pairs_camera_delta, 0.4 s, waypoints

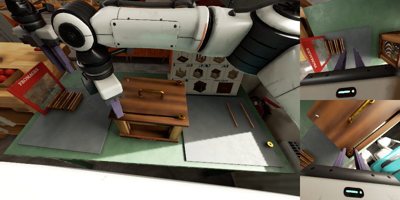R -117 35 393, 0 61 79, 57 65 -50, 34. L -365 -133 486, 0 60 80, 99 8 -7, 27. Base. Head 6 53. Camera 543, 0 -61 -80

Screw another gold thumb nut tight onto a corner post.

R: position x=+0 y=+1 z=-1 rotation rx=+0.4 ry=-30.7 rz=-40.1 | L: position x=+0 y=+1 z=+0 | head pan=-0.1 tilt=+0.0
